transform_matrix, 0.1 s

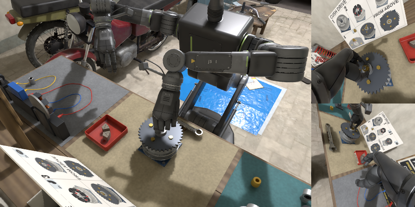R 475 -232 192, 0 0 -100, 71 70 0, 59, tips 15 10 124, 24 83 125, 6 84 125, -10 40 66, -21 39 59. L 577 77 126, 1 1 -100, -95 -32 -1, 16, tips 15 -25 124, 15 -69 126, 6 -43 74, -10 -40 66, -21 -39 59. Base. Camera 976 347 713, -57 -42 -70, -59 81 0
right matrix: -0.700 0.714 0.002 0.475 0.714 0.700 0.000 -0.232 -0.001 0.002 -1.000 0.192; gripper: 0.059; thumb: 0.015 0.010 0.124; index: 0.024 0.083 0.125; middle: 0.006 0.084 0.125; ring: -0.010 0.040 0.066; little: -0.021 0.039 0.059
left matrix: 0.317 -0.948 0.006 0.577 -0.948 -0.317 0.007 0.077 -0.005 -0.008 -1.000 0.126; gripper: 0.016; thumb: 0.015 -0.025 0.124; index: 0.015 -0.069 0.126; middle: 0.006 -0.043 0.074; ring: -0.010 -0.040 0.066; little: -0.021 -0.039 0.059
base: 0.000 0.000 0.000

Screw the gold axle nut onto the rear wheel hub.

right matrix: -0.700 0.714 0.002 0.475 0.714 0.700 0.001 -0.232 -0.001 0.002 -1.000 0.192; thumb: 0.016 0.009 0.124; index: 0.024 0.084 0.125; little: -0.021 0.039 0.060
left matrix: 0.284 -0.959 0.001 0.576 -0.959 -0.284 0.008 0.077 -0.007 -0.003 -1.000 0.126; gripper: 0.003; thumb: 0.015 -0.033 0.124; index: 0.016 -0.060 0.125; middle: 0.006 -0.044 0.075
